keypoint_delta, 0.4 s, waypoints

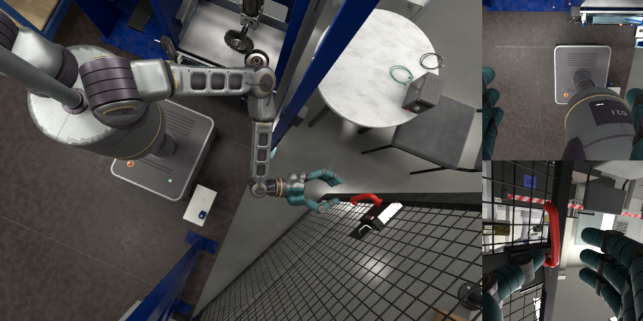R 426 1204 10, 99 14 -6, 4 14 99, 56, tips 0 -43 232, 37 41 234, 0 40 235, -37 41 234. L -562 832 730, 0 100 0, 92 0 -39, 202, tips 0 120 232, 37 -117 235, 0 -117 235, -37 -117 235. Camera 1538, 1 99 13, 100 -1 0

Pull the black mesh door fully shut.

R517494494497497490502497499t500500500i500500500m500500500r500499500 L500500500500501501500500501t500500500i500500500m500500500r500500500
